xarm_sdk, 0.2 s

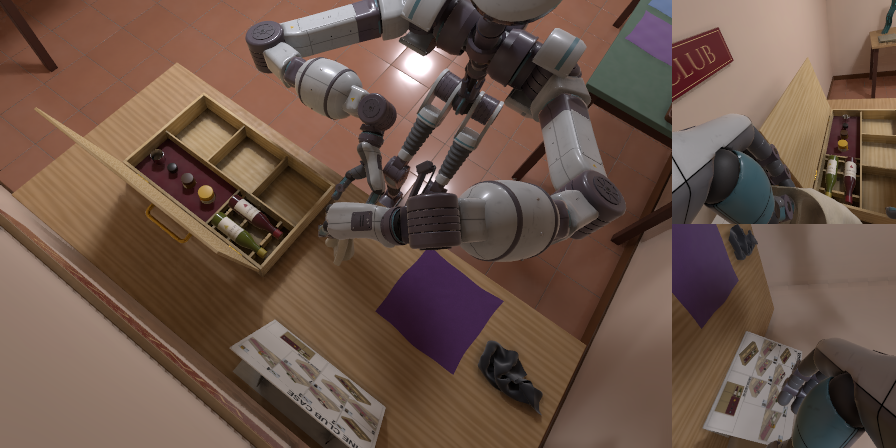R 673 -47 1149, 76 -26 -59, 34 94 3, 44, tips 21 26 153, 30 90 154, 6 90 155. L 817 31 1375, -21 -15 -97, -59 81 0, 0, tips 21 -50 151, 30 -69 153, 6 -68 153. Base. Camera 1155 171 2197, -37 -18 -91, -59 81 8
right.set_servo_cartesian([673.4, -46.9, 1149.2, 176.9, 53.5, 157.4])
right.set_gripper_position(315)
right.move_thumb(21.3, 25.5, 153.3)
right.move_index(29.7, 89.9, 154.4)
right.move_middle(5.8, 90.2, 154.6)
left.set_servo_cartesian([817.3, 31.1, 1375.1, -179.8, -15.0, -144.0])
left.set_gripper_position(0)
left.move_thumb(20.8, -50.1, 151.1)
left.move_index(29.8, -68.6, 153.2)
left.move_middle(5.8, -68.3, 152.8)
base.move(0.0, 0.0, 0.0)

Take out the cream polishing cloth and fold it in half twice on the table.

right.set_servo_cartesian([677.6, -38.1, 1156.4, 177.7, 63.0, 160.9])
right.set_gripper_position(282)
right.move_thumb(21.3, 30.6, 152.8)
right.move_index(29.7, 87.8, 153.9)
right.move_middle(5.8, 89.2, 154.6)
left.set_servo_cartesian([820.9, 34.1, 1374.8, -179.9, -15.0, -141.7])
left.move_thumb(22.9, -55.8, 149.1)
left.move_index(29.5, -64.1, 151.6)
left.move_middle(5.9, -67.6, 152.5)
base.move(0.0, -0.2, 0.0)
